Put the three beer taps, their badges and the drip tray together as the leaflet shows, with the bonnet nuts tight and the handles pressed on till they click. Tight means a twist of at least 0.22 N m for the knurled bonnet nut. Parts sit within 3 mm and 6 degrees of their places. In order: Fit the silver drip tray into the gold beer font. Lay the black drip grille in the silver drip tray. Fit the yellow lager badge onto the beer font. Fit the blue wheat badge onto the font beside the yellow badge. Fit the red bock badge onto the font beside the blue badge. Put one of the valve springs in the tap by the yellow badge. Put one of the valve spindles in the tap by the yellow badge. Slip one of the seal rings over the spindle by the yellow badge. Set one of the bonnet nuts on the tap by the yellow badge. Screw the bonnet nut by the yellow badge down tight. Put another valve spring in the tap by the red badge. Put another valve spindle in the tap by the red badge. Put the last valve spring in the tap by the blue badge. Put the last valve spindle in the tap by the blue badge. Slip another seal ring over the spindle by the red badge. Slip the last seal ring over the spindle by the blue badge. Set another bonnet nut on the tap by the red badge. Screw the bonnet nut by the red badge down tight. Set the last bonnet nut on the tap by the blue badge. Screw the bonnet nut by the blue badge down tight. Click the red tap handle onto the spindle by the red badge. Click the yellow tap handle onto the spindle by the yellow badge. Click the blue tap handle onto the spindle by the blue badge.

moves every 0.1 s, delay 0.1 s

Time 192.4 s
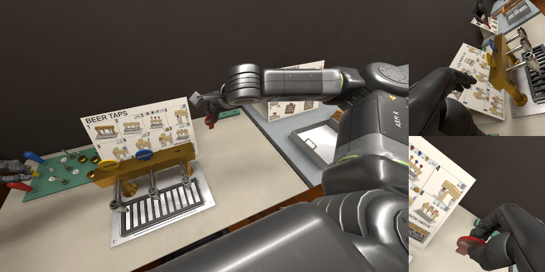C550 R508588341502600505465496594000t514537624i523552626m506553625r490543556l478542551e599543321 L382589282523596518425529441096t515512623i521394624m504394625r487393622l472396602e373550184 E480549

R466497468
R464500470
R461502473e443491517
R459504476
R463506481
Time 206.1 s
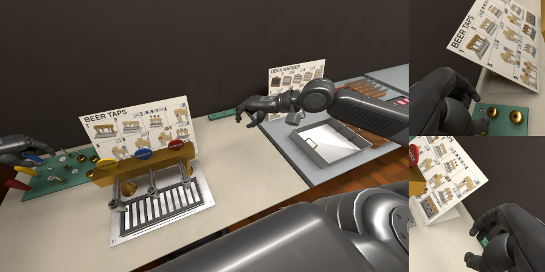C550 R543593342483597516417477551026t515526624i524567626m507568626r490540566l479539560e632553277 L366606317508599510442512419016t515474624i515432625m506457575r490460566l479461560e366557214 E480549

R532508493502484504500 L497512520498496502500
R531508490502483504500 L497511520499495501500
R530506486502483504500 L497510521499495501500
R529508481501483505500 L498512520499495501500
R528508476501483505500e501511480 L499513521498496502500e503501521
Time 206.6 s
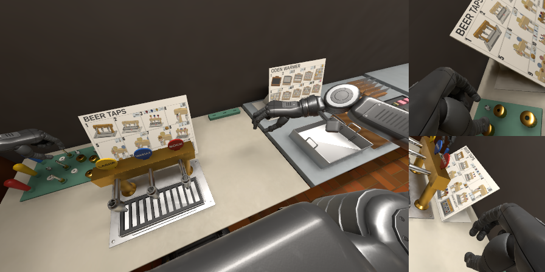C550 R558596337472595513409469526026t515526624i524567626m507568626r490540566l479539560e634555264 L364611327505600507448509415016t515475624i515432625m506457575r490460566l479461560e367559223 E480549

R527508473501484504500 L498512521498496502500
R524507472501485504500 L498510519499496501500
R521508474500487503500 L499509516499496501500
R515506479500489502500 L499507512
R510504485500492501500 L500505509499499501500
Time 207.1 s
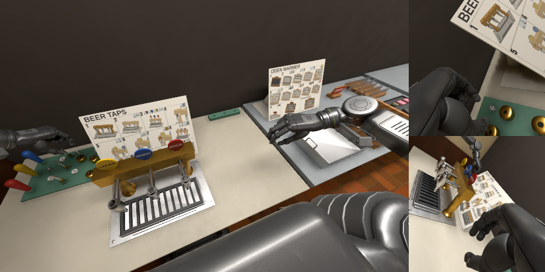C550 R570601324462592507408462503026t515526624i524567626m507568626r490540566l479539560e635560254 L363617336503600505454506411016t515475624i515432625m506457575r490460566l479461560e368561233 E480549

R505502492 L499503505
L500501502500499500500
hold
hold
hold
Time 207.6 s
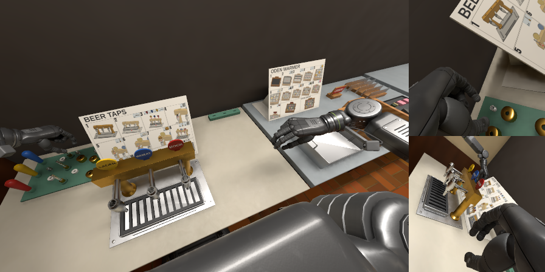C550 R572602321461592505408461498026t515526624i524567626m507568626r490540566l479539560e635560252 L363619338503600504455505411016t515475624i515432625m506457575r490460566l479461560e369562236 E480549

hold
R499499501
R498499501
hold
R499500500
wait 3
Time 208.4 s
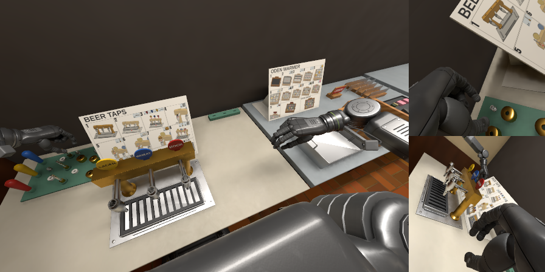C550 R571602321461592505408461498026t515526624i524567626m507568626r490540566l479539560e635560252 L363619338503600504455505411016t515475624i515432625m506457575r490460566l479461560e369562235 E480549

L500499501
L501499501 B500501500
L503499502 B500503500
L504500502 B500505500
L505500502 B499506500
L506500503 B499507500
L508500504 B499508500
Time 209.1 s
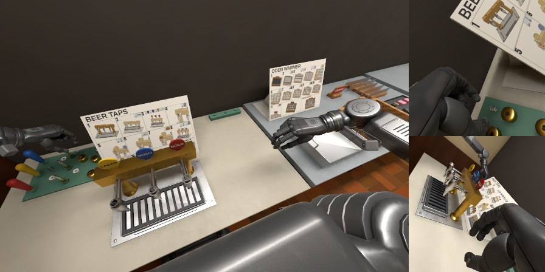C550 R571602321461592505408461498026t515526624i524567626m507568626r490540566l479539560e634560252 L365618338503600504455505411016t515475624i515432625m506457575r490460566l479461560e369561236 E480549

L509500505 B499510500
L510500505 B499511500
L511499505 B499512500
L512500506 B499513500
L514500507 B499514500
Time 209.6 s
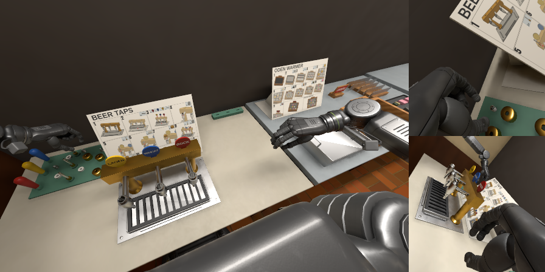C550 R571602321461592505408461498026t515526624i524567626m507568626r490540566l479539560e634560252 L369618341503600504455505411016t515475624i515432625m506457575r490460566l479461560e369562237 E480549

L514500507 B499515500
L515499508 B498516500
L516499508e502496506 B498516500
Re500502499 L515500507 B498516500
L516500507 B499516500
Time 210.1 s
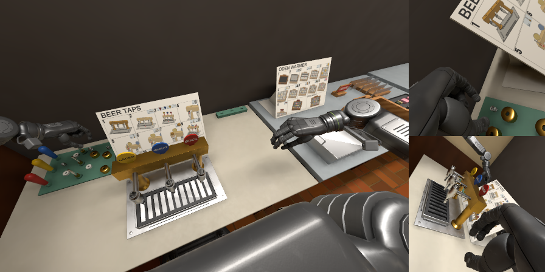C550 R571602321461592505408461498026t515526624i524567626m507568626r490540566l479539560e635560252 L377619344503600504455505411016t515475624i515432625m506457575r490460566l479461560e370561239 E480549

L517501508 B499517500
L516498508 B499517499
L516500508e503496508 B498517499
L516500507 B498516500
L516499507 B498516501
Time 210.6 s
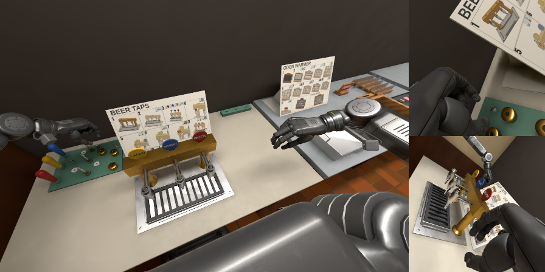C550 R571602321461592505408461498026t515526624i524567626m507568626r490540566l479539560e634561252 L385619348503600504455505411016t515475624i515432625m506457575r490460566l479461560e371561242 E480549

L516500507 B499516500
L514500508 B499515500
L513500507 B499514500
L512500506 B499513500
L512499505 B499512500
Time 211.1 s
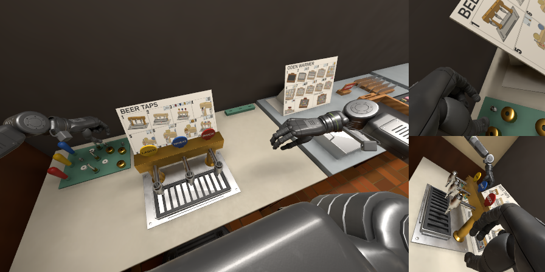C550 R571603321461592505408461498026t515526624i524567626m507568626r490540566l479539560e635561252 L393619352503600504455505411016t515475624i515432625m506457575r490460566l479461560e372561246 E480549

L511499505 B499511500
L510499505 B499510500
L509499505 B499509500
L506500503 B499507500
L506499503 B499506500
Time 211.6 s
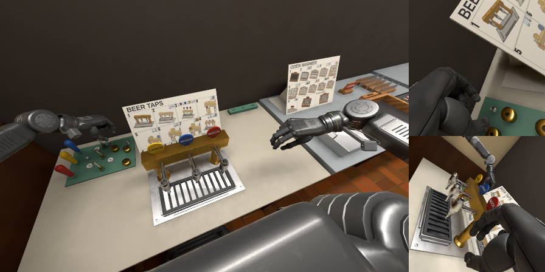C550 R571603321461592505408461498026t515526624i524567626m507568626r490540566l479539560e635561253 L398619354503600504455505411016t515475624i515432625m506457575r490460566l479461560e374561249 E480549

L505499502 B500504500
B500503500
L501500501
hold
hold
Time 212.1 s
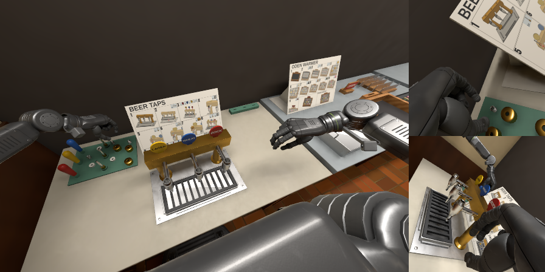C550 R571603321461592505408461498026t515526624i524567626m507568626r490540566l479539560e634561252 L400619355503600504455505411016t515475624i515432625m506457575r490460566l479461560e374561250 E480549

hold
hold
hold
E510501
E536503
E567507
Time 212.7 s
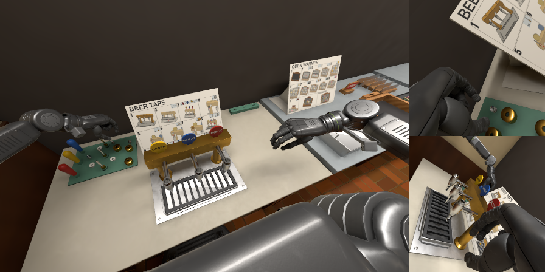C550 R572603321461592505408461499026t515526624i524567626m507568626r490540566l479539560e634561251 L401619356503600504454505411016t515475624i515432625m506457575r490460566l479461560e374561251 E480549

E589509
E591510
E570508
hold
hold
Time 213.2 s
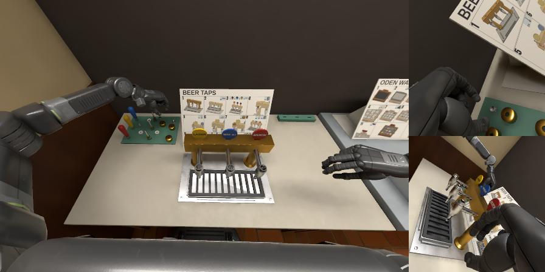C552 R601602287466592520415461535026t515526624i524567626m507568626r490540566l479539560e632560199 L458618386504600503423505436016t515475624i515432625m506457575r490460566l479461560e392560300 E503551

hold
hold
hold
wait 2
L501503504
L503506507499500501500
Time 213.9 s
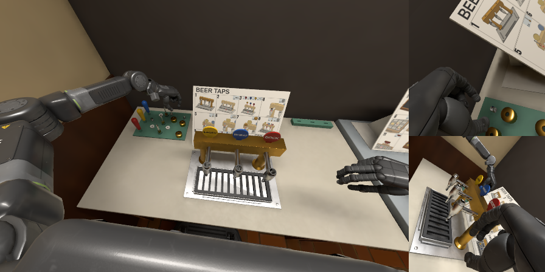C553 R605602281468592522417461540026t515526624i524567626m507568626r490540566l479539560e630560191 L467618389504600503420505441016t515475624i515432625m506457575r490460566l479461560e396560306 E507552

L506511511
L508515514499500502500
L508519516499500502500
L508521516498500502500
L506522515498500502500
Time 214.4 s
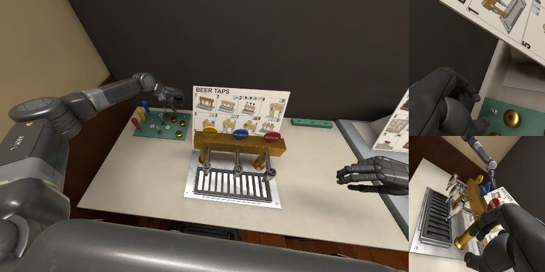C553 R605602281468592522417461540026t515526624i524567626m507568626r490540566l479539560e630560191 L470625395502600500419502441016t515475624i515432625m506457575r490460566l479461560e404563311 E507552

L506523513498500503500
L505523512
L504524510499500502500
L502524507499500502500
L502522506
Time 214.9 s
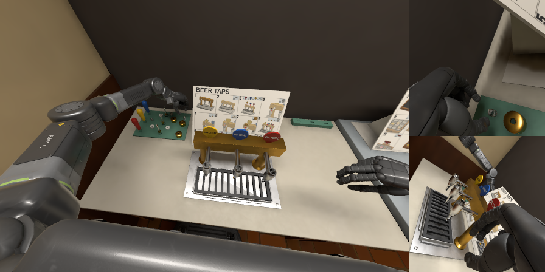C553 R605602281468592522417461540026t515526624i524567626m507568626r490540566l479539560e630560191 L473637400498600497419497441016t515475624i515432625m506457575r490460566l479461560e415569316 E507552

L501517504500500501500
L500512502500500501500
L499506501
hold
hold
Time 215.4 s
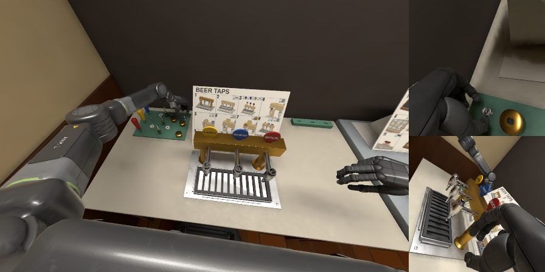C553 R605602281468592522417461540026t515526624i524567626m507568626r490540566l479539560e630560191 L474644402496600496419495441016t515475624i515432625m506457575r490460566l479461560e422574317 E507552

hold
hold
hold
L498498500
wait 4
L499501500
L499502500
L499504500
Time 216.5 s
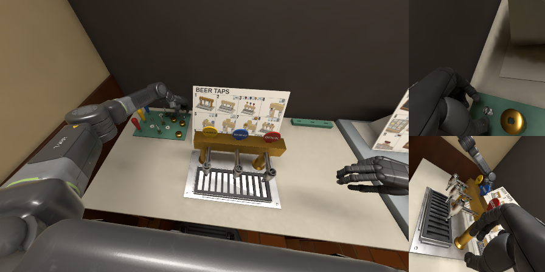C553 R605602281468592522417461540026t515526624i524567626m507568626r490540566l479539560e630560191 L473644402496600497419495441016t515475624i515432625m506457575r490460566l479461560e422574317 E507552

L499505500
L500506500
L500506499
L500506499
L500506500
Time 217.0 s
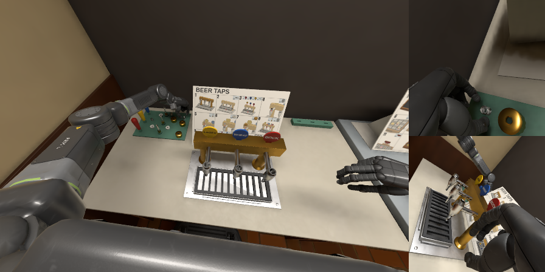C553 R605602281468592522417461540026t515526624i524567626m507568626r490540566l479539560e630560191 L474647402496600497420495441016t515475624i515432625m506457575r490460566l479461560e423575317 E507552

L500505500
L499505500e502499501
L499504500
L499502500
hold
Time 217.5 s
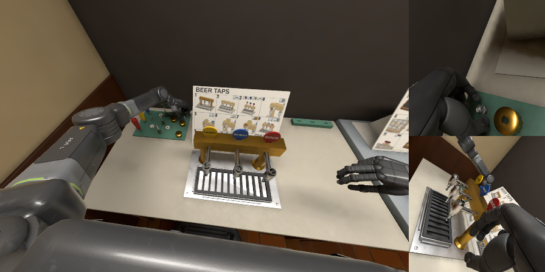C553 R605602281468592522417461540026t515526624i524567626m507568626r490540566l479539560e630560191 L474650402496600497419495441016t515475624i515432625m506457575r490460566l479461560e424576317 E507552

L499500499
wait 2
Lt500499500i500501500
Lt500495500i500504500
hold
Lt500495500i500505500
Lt500496500i500505500
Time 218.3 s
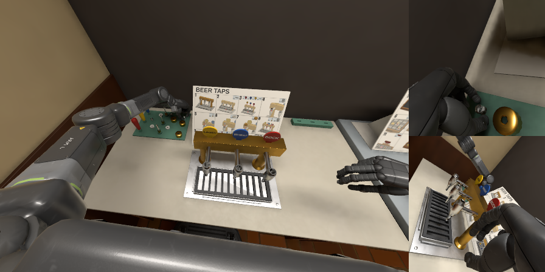C553 R605602281468592522417461540026t515526624i524567626m507568626r490540566l479539560e630560191 L474650402496600497419495441011t515471624i515435625m506457575r490460566l479461560e424576317 E507552

Lt500496500i500505500
Lt500496500i501505500
Lt500496500i501505500
Lt500498499i500503499m500500499
Lt500495498i500506498m500500497r500500497l500500498
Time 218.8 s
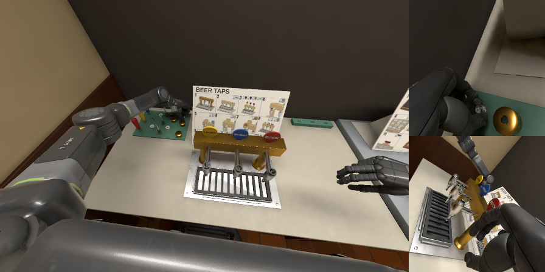C553 R605602281468592522417461540026t515526624i524567626m507568626r490540566l479539560e630560191 L474650402496600497419495441004t515467625i516440626m506457575r490460566l479461560e424576317 E507552

L499500500l501500497
Lt501493498i501506498m500500497r500500497
Lm500500497r500500497l501500497
Lm500500497
hold
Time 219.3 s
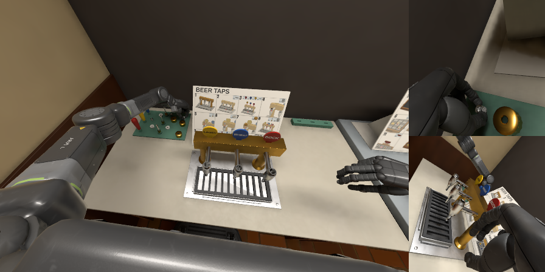C553 R605602281468592522417461540026t515526624i524567626m507568626r490540566l479539560e630560191 L474650402496600497419495441003t515466624i516441625m507456570r491460562l479461556e424576317 E507552

Lm500500497r499499498l500499499
hold
hold
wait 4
L499498500
L499496500
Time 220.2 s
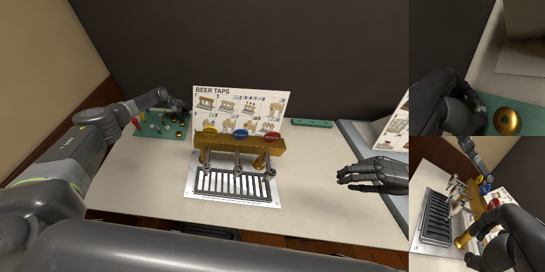C553 R605602281468592522417461540026t515526624i524567626m507568626r490540566l479539560e630560191 L474650402496600497419495441003t515466624i516441625m507456567r490459560l479460554e424576317 E507552

L499493500
L499491500
L498490500
L498491500
L499492500
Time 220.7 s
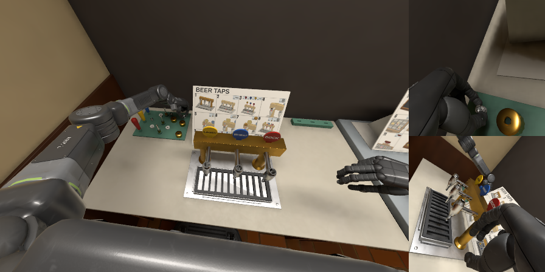C553 R605602281468592522417461540026t515526624i524567626m507568626r490540566l479539560e630560191 L474647402496600497420495441003t515466624i516441625m507456567r490459560l479460554e423574317 E507552

L499493500
L499494500
L499495500
hold
hold
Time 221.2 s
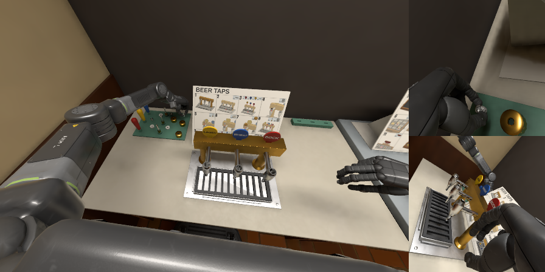C553 R605602281468592522417461540026t515526624i524567626m507568626r490540566l479539560e630560191 L474644402496600497419495441003t515466624i516441625m507456567r490459560l479460554e422573317 E507552

hold
L497493497
L496485495
L495475492
L495470489
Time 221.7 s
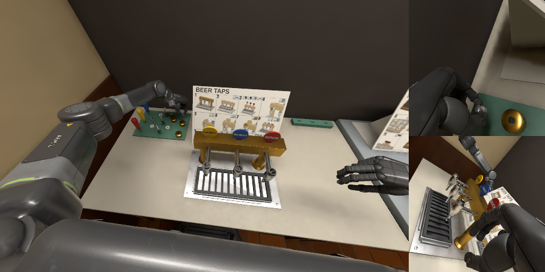C553 R605602281468592522417461540026t515526624i524567626m507568626r490540566l479539560e629560191 L473641401496600497420495441003t515466624i516441625m507456567r490459560l479460554e419571317 E507552

L495466485
L495465481e474476492
L496463477500501500500
L496463473499502500500
L497464470499502500500
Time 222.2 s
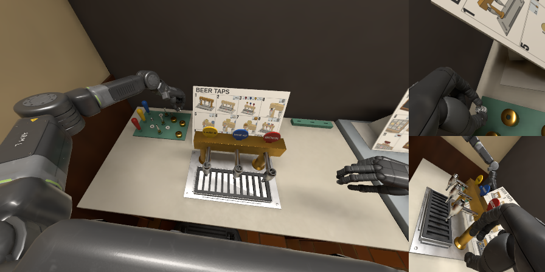C553 R605602281468592522417461540026t515526624i524567626m507568626r490540566l479539560e630560191 L471624392496600497419495441003t515466624i516441625m507456567r490459560l479460554e407561313 E507552

L498465469499502499500
L500468468500502499500
L502471468499502500500
L502474467499503500500e483485486
L503477466499503500500
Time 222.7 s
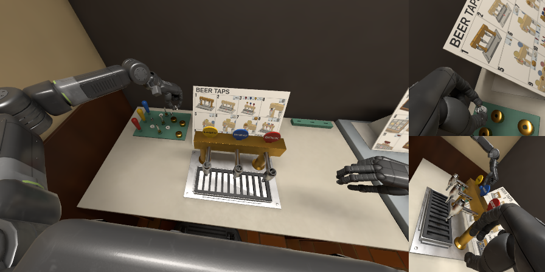C553 R605602281468592522417461540026t515526624i524567626m507568626r490540566l479539560e630560191 L472608376496600497417495444003t515466624i516441625m507456567r490459560l479460554e395553306 E507552

L505480465500504500500
L509482463500504500500
L512483461499504500500
L515484461499504500500
L518486460499505500500e495491495
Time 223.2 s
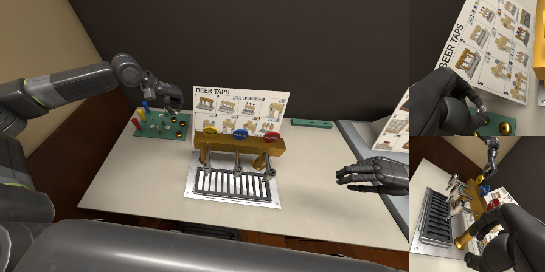C553 R605602281468592522417461540026t515526624i524567626m507568626r490540566l479539560e630560191 L476599358496600498414495449003t515466624i516441625m507456567r490459560l479460554e388549300 E507552

L518488461499505500500
L518492462499505500500
L519495463500505500500
L520498463500506499500
L522500463499507499500
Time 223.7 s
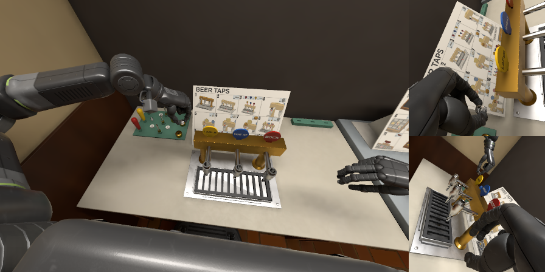C553 R605601281468592522417461540026t515526624i524567626m507568626r490540566l479539560e630560191 L485594338495600498410495457003t515466624i516441625m507456567r490459560l479460554e387545298 E507552

L524501464499508500500
L526501464499508500500e515494514
L526501465500508500500
L524502465500508500500t502493499r500499499l500500499
L522505464500508500500
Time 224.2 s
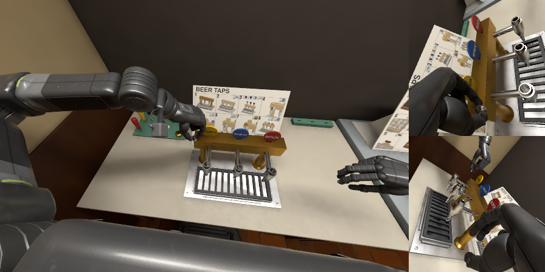C553 R605601281468592522417461540026t515526624i524567626m507568626r490540566l479539560e630560191 L498594320495600498405495469003t515466624i516441625m507456567r490459560l479460554e392543304 E507552

L519508463499507499500
L515513469499507499500
L511516477499506500500
L506517487
L503515495
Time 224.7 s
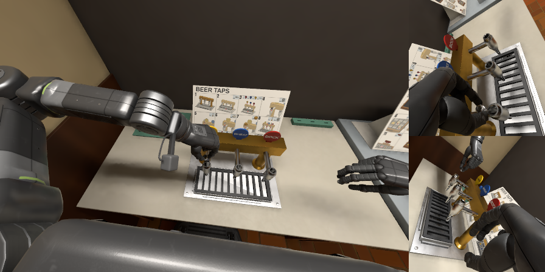C553 R604601281468592522417461540026t515526624i524567626m507568626r490540566l479539560e630560191 L506600304495600498402495480003t516466625i516441625m507456567r490459559l478460553e401545311 E507552

L500510500500500499500
hold
hold
hold
hold
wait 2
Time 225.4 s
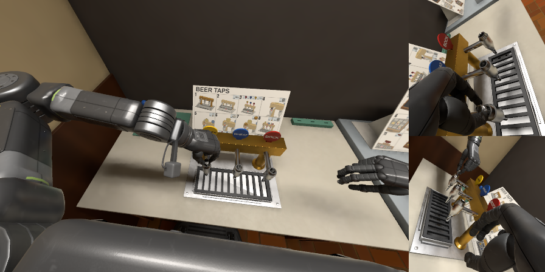C553 R604601281468592522417461540026t515526624i524567626m507568626r490540566l479539560e629560191 L507603303495600498402495480003t516466625i516441625m507456567r490459559l478460553e402548311 E507552

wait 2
L499500501
L499501501
L500502501t500494498
L500502501
L500502501
L499503501
L499503501
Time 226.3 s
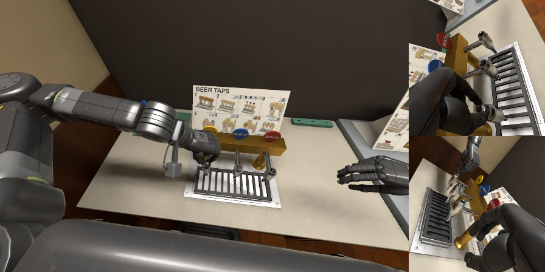C553 R604601281468592522417461540026t515526624i524567626m507568626r490540566l479539560e629560191 L507604304495600498402495480003t516466624i516441625m507456567r490459559l478460553e402548312 E507552

L499503501
L499503501
L499503501
L499502501
L499502501
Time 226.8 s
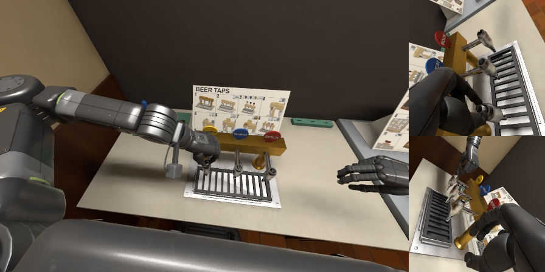C553 R604601281468592522417461540026t515526624i524567626m507568626r490540566l479539560e629560191 L507606304495600498402495480003t516466624i516441625m507456567r490459559l478460553e402549312 E507552

hold
hold
hold
Lt500497499i501503499
L498500500t499500500i500501500
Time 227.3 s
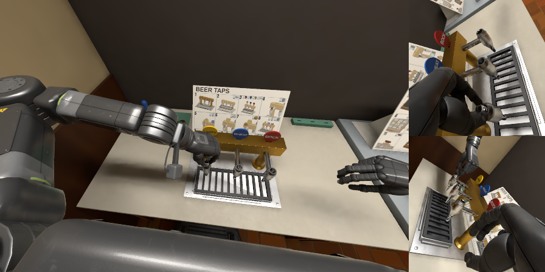C553 R604601281468592522417461540026t515526624i524567626m507568626r490540566l479539560e629560191 L507606304495600498402495480003t516466624i516441625m507456567r490459559l478460553e402550312 E507552

Lt500501500i500499500e502496500
Lt500502500i499498500
Lt501502500i500498500
Lt500503500i499497500
Lt500503500i500496500m500500502r500500501l500500501
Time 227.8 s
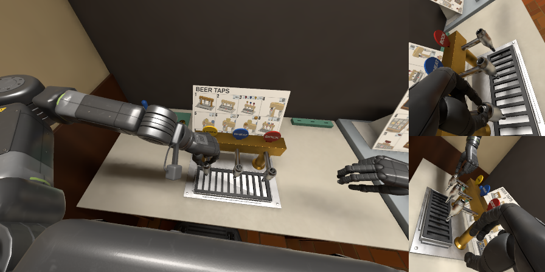C553 R604601281468592522417461540026t515526624i524567626m507568626r490540566l479539560e629560191 L507606303495600498402495480007t516469625i516439626m507456567r490459559l478460553e402549312 E507552

Lr500500503l500500502
Li500498500m500499504r500500504
Ll500500502
Lm500500502r500500502
Lt499500500m500500502r500500502l500500502
Lr500500502
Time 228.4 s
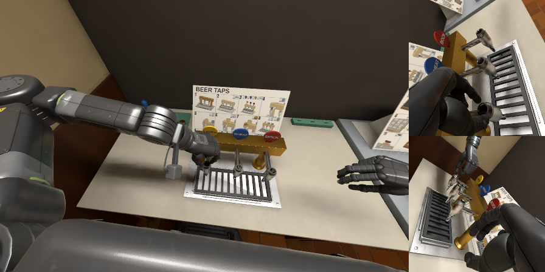C553 R604601281468592522417461540026t515526624i524567626m507568626r490540566l479539560e629560191 L507606303495600498402495480011t515471625i515435626m507456571r490459564l478460557e402549312 E507552

Lm499500502l500500502
Lr500501501
Lr500501501l501500501
Lm500501501l501501501
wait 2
Re501493501 L499490501
L498480502
L495473508500498500500
L489476514500496501500
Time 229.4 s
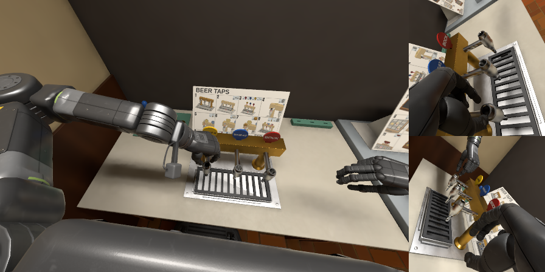C553 R604602281468592522417461540026t515526624i524567626m507568626r490540566l479539560e630559191 L507604304496600499402495480011t515471625i515435626m506457574r490460566l479461559e402548311 E507552

L482478527500493500500
L476482539500492500500
L473488545500490500500e477495481
Re500500500 L472492545500490500500
L473497543500490500500
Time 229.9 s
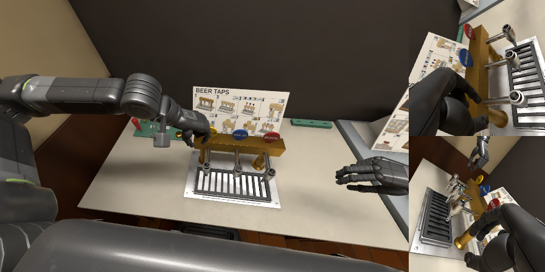C553 R604603281468592522417461540026t515526624i524567626m507568626r490540566l479539560e630559191 L498595318495600498405495469011t515471625i515435626m506457574r490460566l479461559e393544305 E507552

L473499542500490500500
L473497542500490500500
L471499542500490500500e490499490
L472501542500490500500
L473504542500490500500
